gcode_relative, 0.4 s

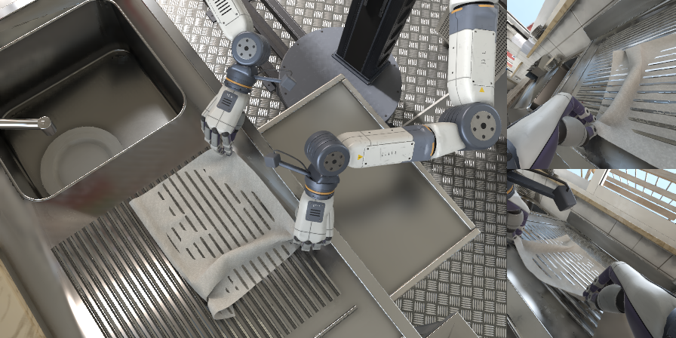R 659 87 921, 30 22 -93, 93 17 34, 0, tips 13 48 124, 22 51 126, 4 53 129, -12 47 122, -28 48 109. L 689 335 891, 10 7 -99, -82 -56 -12, 0, tips 16 -45 124, 22 -53 126, 5 -45 124, -12 -47 122, -28 -49 109. Camera 964 425 2056, -26 -22 -94, -69 73 2

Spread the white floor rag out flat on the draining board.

T1 G91 G1 X-1.3 Y0.8 Z-1.0
T2 G91 G1 X-2.0 Y1.4 Z-2.3 A-0.6 B0.9 C1.0 S0.0
